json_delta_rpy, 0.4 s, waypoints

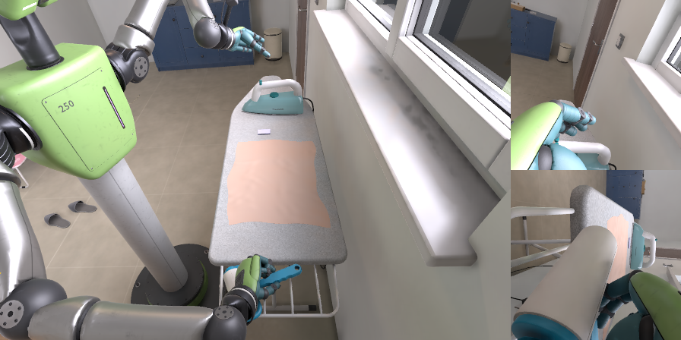R 648 -128 911, 50 53 -68, -72 69 1, 21, tips 16 28 124, 24 64 125, 6 63 125, -10 42 56, -22 42 51. L 415 461 1223, 69 45 -57, 52 -85 -3, 96, tips 15 12 123, 21 -106 124, 4 -106 125, -13 -107 122, -28 -104 102. Camera 770 -387 1547, -33 64 -69, 92 38 -8

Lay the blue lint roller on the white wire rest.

{"right": {"position": {"x": 0.5, "y": -2.5, "z": -8.5}, "rotation": {"roll": -0.7, "pitch": 0.2, "yaw": 0.0}, "grip": 0.06, "thumb": {"thumb_x": 2.9, "thumb_y": 31.6, "thumb_z": -13.3}, "index": {"index_x": -3.2, "index_y": -17.3, "index_z": -6.2}, "middle": {"middle_x": -0.5, "middle_y": -15.5, "middle_z": -7.2}, "ring": {"ring_x": -0.5, "ring_y": -0.5, "ring_z": 0.5}, "little": {"little_x": 0.6, "little_y": -0.9, "little_z": 0.7}}, "left": {"position": {"x": -0.1, "y": 0.1, "z": 0.1}}}
